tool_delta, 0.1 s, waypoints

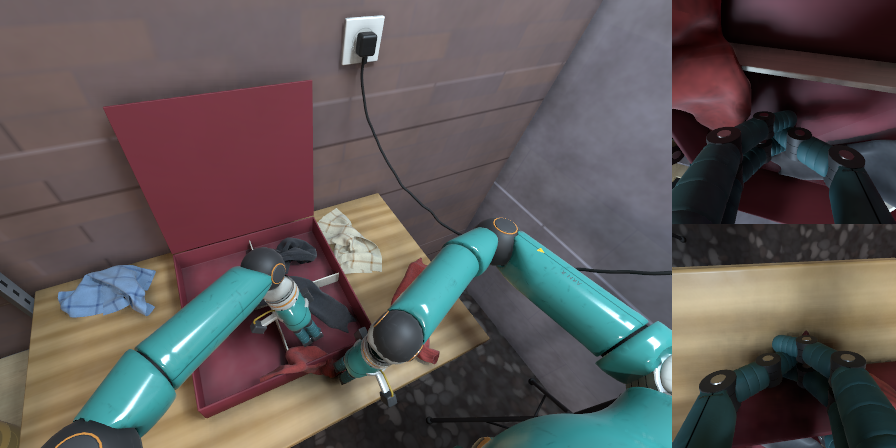R 89 690 211, -17 98 10, -89 -11 -45, 0, tips 0 3 139, 12 -1 142, -12 -1 142. L 5 679 279, 37 93 -6, -40 22 89, 0, tips 0 -2 142, 12 3 143, -12 1 144. Base. Camera 1447, 6 75 65, 100 -8 0

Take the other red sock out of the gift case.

R507501497500500500500t500517488i500486492m500486492 L500500501t500499499i500500501m500502499 B499500500
